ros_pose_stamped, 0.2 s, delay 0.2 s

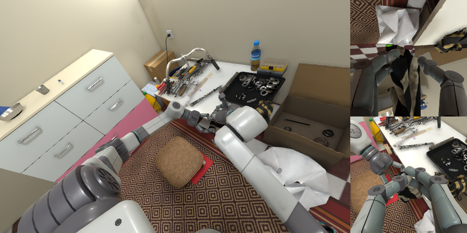R 619 344 647, 40 71 -58, 88 -47 3, 0, tips 0 -4 145, 12 2 147, -12 6 145. L 620 430 454, 34 -66 -66, 94 24 25, 31, tips 0 25 146, 12 -23 147, -12 -23 147. Camera 320 71 1123, 26 65 -71, 66 -66 -36
right_pose: {position: {x: 0.6188, y: 0.3443, z: 0.6471}, orientation: {x: -0.757, y: -0.464, z: -0.400, w: 0.227}}
right_gripper: {position: 0.0000}
right_thumb: {thumb_x: 0.0000, thumb_y: -0.0039, thumb_z: 0.1452}
right_index: {index_x: 0.0115, index_y: 0.0020, index_z: 0.1473}
right_middle: {middle_x: -0.0115, middle_y: 0.0057, middle_z: 0.1451}
left_pose: {position: {x: 0.6197, y: 0.4301, z: 0.4535}, orientation: {x: 0.598, y: 0.689, z: -0.151, w: 0.381}}
left_gripper: {position: 0.0309}
left_thumb: {thumb_x: 0.0000, thumb_y: 0.0247, thumb_z: 0.1457}
left_index: {index_x: 0.0115, index_y: -0.0234, index_z: 0.1468}
left_middle: {middle_x: -0.0115, middle_y: -0.0232, middle_z: 0.1469}

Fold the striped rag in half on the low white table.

right_pose: {position: {x: 0.6187, y: 0.3443, z: 0.6472}, orientation: {x: -0.757, y: -0.464, z: -0.400, w: 0.227}}
right_thumb: {thumb_x: 0.0000, thumb_y: 0.0155, thumb_z: 0.1337}
right_index: {index_x: 0.0115, index_y: -0.0158, index_z: 0.1375}
right_middle: {middle_x: -0.0115, middle_y: -0.0064, middle_z: 0.1395}
left_gripper: {position: 0.0311}
left_thumb: {thumb_x: 0.0000, thumb_y: 0.0246, thumb_z: 0.1457}
left_index: {index_x: 0.0115, index_y: -0.0236, index_z: 0.1467}
left_middle: {middle_x: -0.0115, middle_y: -0.0234, middle_z: 0.1472}
